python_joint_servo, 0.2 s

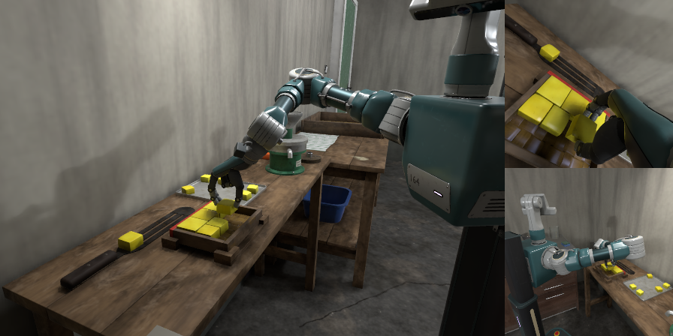R joints 113 55 -121 125 -123 79 -77, 503 -202 88, 0 0 -100, 88 -47 0, 40, tips 16 17 124, 24 73 126, 7 73 125, -10 41 61, -22 40 55. Torso joints 603. Base. Camera 479 551 418, -6 -95 -30, -100 6 0
arm.servo_j([1.981, 0.958, -2.119, 2.176, -2.152, 1.372, -1.337])
arm.gripper.move(0.040)
arm.move_thumb(0.016, 0.017, 0.124)
arm.move_index(0.024, 0.073, 0.126)
arm.move_middle(0.007, 0.073, 0.125)
arm.move_ring(-0.010, 0.041, 0.061)
arm.move_little(-0.022, 0.040, 0.055)
torso.move(0.603)
base.move(0.000, 0.000, 0.000)

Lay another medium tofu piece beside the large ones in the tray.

arm.servo_j([1.970, 0.945, -2.126, 2.176, -2.169, 1.388, -1.319])
arm.gripper.move(0.025)
arm.move_thumb(0.017, 0.023, 0.124)
arm.move_index(0.024, 0.069, 0.125)
arm.move_middle(0.006, 0.071, 0.124)
arm.move_little(-0.021, 0.040, 0.055)
